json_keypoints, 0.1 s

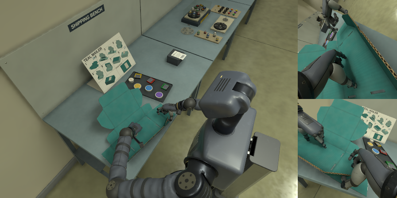R 377 -241 50, 19 33 -92, 98 -14 15, 39, tips 15 9 114, 15 83 115, 7 44 74, -10 40 66, -21 39 60. L 490 -59 15, 26 -4 -96, 15 99 0, 62, tips 15 6 125, 15 -99 125, 6 -44 74, -10 -40 66, -21 -39 60. Base. Camera 107 454 1152, 30 -56 -77, -88 -47 -1
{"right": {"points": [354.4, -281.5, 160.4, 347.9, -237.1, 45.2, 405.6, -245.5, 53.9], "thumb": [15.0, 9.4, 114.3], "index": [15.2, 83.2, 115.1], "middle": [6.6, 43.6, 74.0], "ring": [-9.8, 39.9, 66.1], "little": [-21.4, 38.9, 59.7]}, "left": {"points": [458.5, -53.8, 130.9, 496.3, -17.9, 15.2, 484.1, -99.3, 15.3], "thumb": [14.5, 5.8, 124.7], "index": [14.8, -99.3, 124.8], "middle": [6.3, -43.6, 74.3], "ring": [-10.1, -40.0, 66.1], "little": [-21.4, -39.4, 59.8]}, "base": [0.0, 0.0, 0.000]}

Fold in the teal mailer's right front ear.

{"right": {"points": [393.4, -271.2, 162.4, 387.2, -227.0, 47.3, 443.7, -235.2, 55.6], "thumb": [15.1, 10.4, 114.3], "index": [15.2, 83.5, 115.4], "middle": [6.6, 43.6, 74.1], "little": [-21.2, 38.9, 59.8]}, "left": {"points": [459.1, -48.8, 116.7, 493.8, -20.4, 0.4, 483.8, -87.1, 0.7], "thumb": [22.9, 0.0, 126.1], "index": [17.1, -94.2, 126.0], "middle": [6.3, -43.8, 74.0], "ring": [-10.2, -40.0, 66.2], "little": [-21.1, -39.4, 59.9]}, "base": [0.1, 0.0, 0.000]}
